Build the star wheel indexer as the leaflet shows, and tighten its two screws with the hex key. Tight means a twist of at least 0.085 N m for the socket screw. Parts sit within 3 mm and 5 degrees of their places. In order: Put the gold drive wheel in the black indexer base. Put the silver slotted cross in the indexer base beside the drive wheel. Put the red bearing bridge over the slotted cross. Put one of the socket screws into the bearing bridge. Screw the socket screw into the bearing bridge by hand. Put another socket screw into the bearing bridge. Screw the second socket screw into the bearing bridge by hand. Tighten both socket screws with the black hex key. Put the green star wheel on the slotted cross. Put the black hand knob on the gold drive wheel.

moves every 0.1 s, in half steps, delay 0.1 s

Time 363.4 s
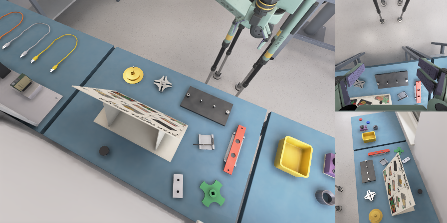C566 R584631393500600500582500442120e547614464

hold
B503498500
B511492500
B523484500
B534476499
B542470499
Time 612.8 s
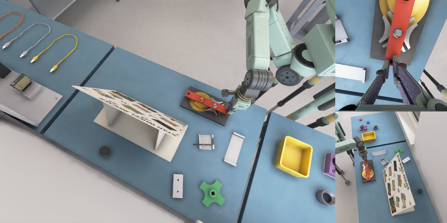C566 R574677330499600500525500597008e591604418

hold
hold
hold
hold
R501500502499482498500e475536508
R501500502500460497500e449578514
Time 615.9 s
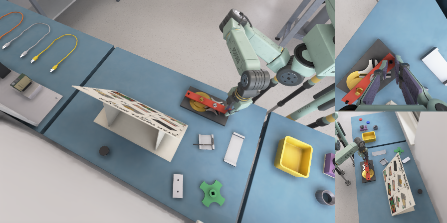C566 R572677330500600500546500411017e574633418

R502500496500416500500
R503502497500430500500e491518495
R502502499500450500500e506488501
R503500500500472500500
hold
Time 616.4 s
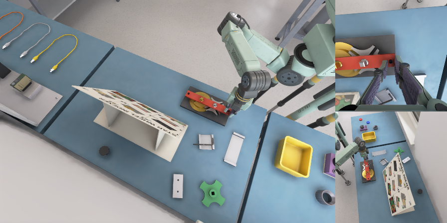C566 R573677329500600500589500454017e573633418

hold
hold
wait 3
R498500501500500500491
hold
R498500501
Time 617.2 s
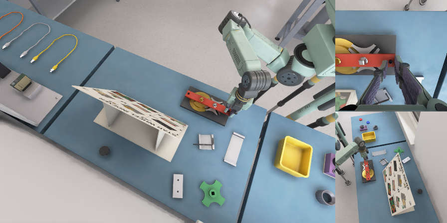C566 R573677329500600500589500455015e573634418

hold
hold
hold
R500500500500500500497
hold
hold
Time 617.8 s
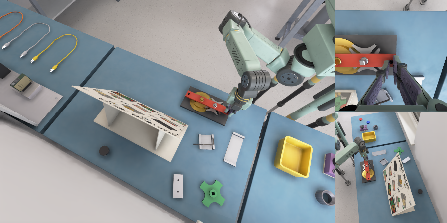C566 R572677329500600500589500455009e573634418

hold
hold
R498500501500510500500
R498500501500526500500
R498502501500536500500
R498502501500538500500
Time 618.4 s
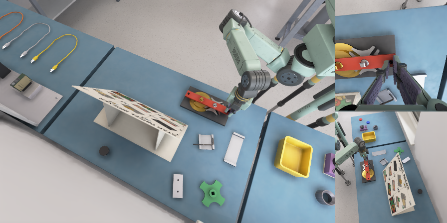C566 R572677329500600500581500441009e574632419

R497502503500540500500
R497502503500540500500
R498502501501540502500
R498502501501540502500
R497502503500540500500
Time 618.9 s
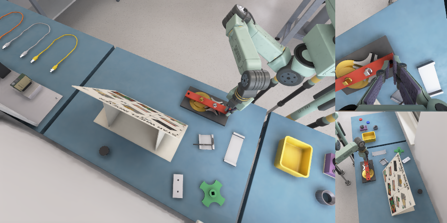C566 R572677330500600500554500416008e577627419

R497502503500540500500
R497500503500540500500
R497500503500540500500
R497502503500540500500
R498502501501540502500
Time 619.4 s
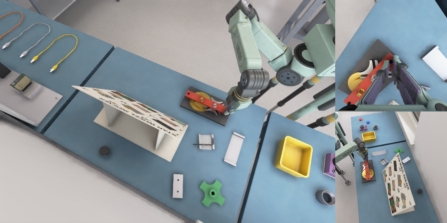C566 R572677330500600500520500402008e580622420

R498502501501540502500
R498502504500540500500
R498502504500540500500
R500500503501540502500
R500502503501540502500
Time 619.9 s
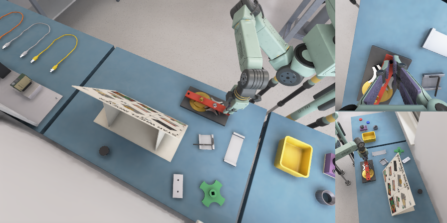C566 R572677331500600500482500402008e583617420

R500502503500540500500
R500502503500540500500
R500500503500540500500
R500502503500540500500
R500500503501540502500
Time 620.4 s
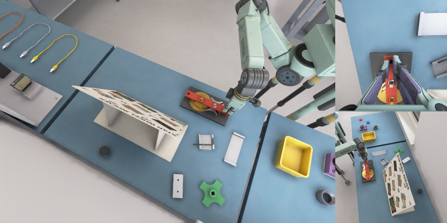C566 R572677331500600500447500415008e587612421

R500502503501540502500
R500502503500540500500
R500500503500540500500
R500502503500540500500
R500502503501540502500
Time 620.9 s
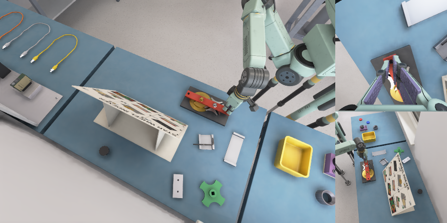C566 R572677332500600500420500440008e591606420

R500500503501540502500
R500502503500540500500
R501502502500540500500
R501500502500540500500
R501500502503540500500
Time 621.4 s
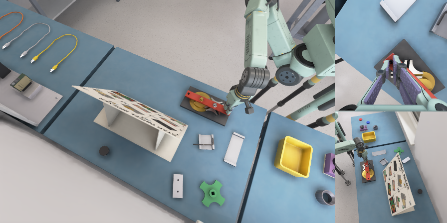C566 R572677332500600499403500474008e592605420

R501500502503540500500
R501502502500540500500
R501502502500540500500
R501500502500540500500
R501500502500540500500
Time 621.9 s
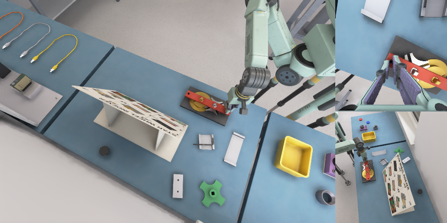C566 R573677332500600500401500511008e592605420

R501502502500540500500
R501502502501540502500
R501502502503540500500
R501502502502540499500
R501502502500540500500
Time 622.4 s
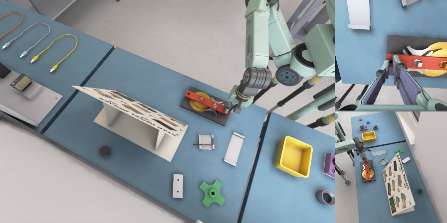C566 R573677332500600500412500547008e592605420

R501500502500540500500
R501500502500540500500
R500502500502540499500
R502502499503540500500
R502502499501540502500
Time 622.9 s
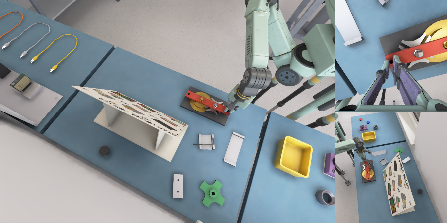C566 R574677332500600500435500576008e592605419

R500502500500540500500
R500502500500540500500
R500500500500538500500
R500502500500534500500
R500502500500524500500
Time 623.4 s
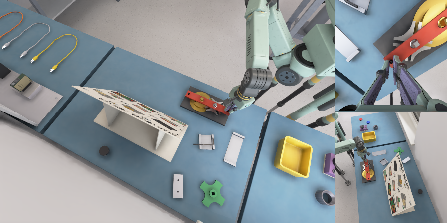C566 R574677331500600500465500594008e592604419

R500500500502516499500
R500500500502512499500
R500502500501512502500
R500502500501514502500
R500502500500520500500
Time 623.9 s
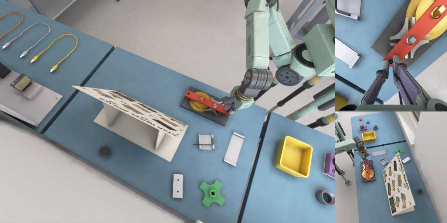C566 R574677331500600500479500598008e591605419

R500502500500530500500
R500500500500536500500
R500500500500538500500
R500502500500540500500
R500502500500542500500
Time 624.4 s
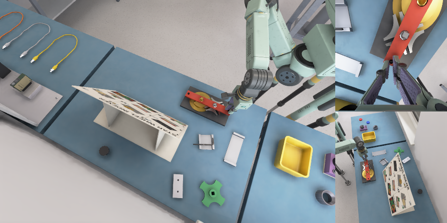C566 R574677331500600500514500599008e591605419

R500502500500532500500
R500502500
hold
hold
R500502500502500499509e490512501
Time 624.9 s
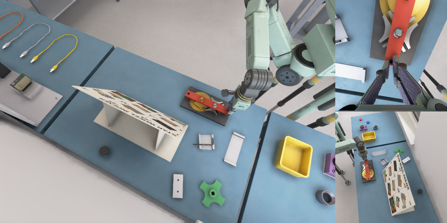C566 R574677330500600500525500597008e591604419

hold
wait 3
R500500500
hold
hold
R501498502500482500500e476534509
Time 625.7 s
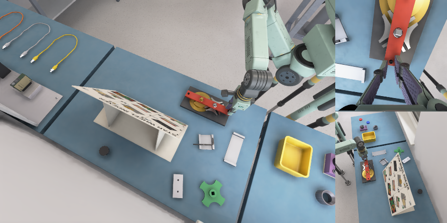C566 R574677330500600500525500597017e590606419

R501498502500462500500e450576515
R501500502500440500500e436604511
R500500503500424500500
R500498503500414500500e467562498
R500498503500414500500
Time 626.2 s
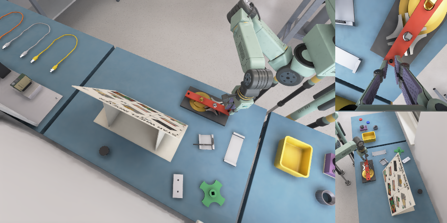C566 R574677331500600500476500597017e578626421

R498500504500414500500
R498502504500414500500
R498502501501414502500e496510498
R497500503501414502500e500498500
R495498504500416500500e505492503
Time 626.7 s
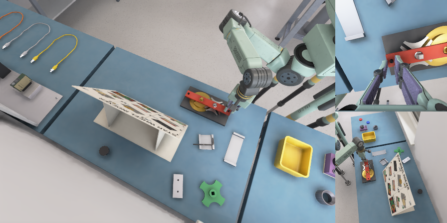C566 R574677332500600500413500550017e575633420

R497500503500416500500e501500502
R496502501500416500500e497506500
R494500499500414500500e502494499
R494500499500414500500e500496497
R496500498500414500500e503492497
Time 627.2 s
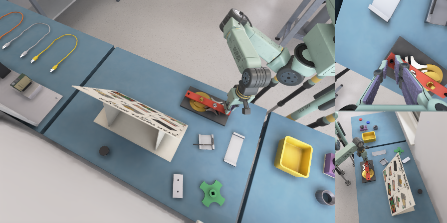C566 R572677332500600500406500465017e575633421

R495500497500412500500
R495500497500414500500e498500494
R497500497500412500500e499496496
R499500498500416500500e496504495
R499500496500414500500e499500496
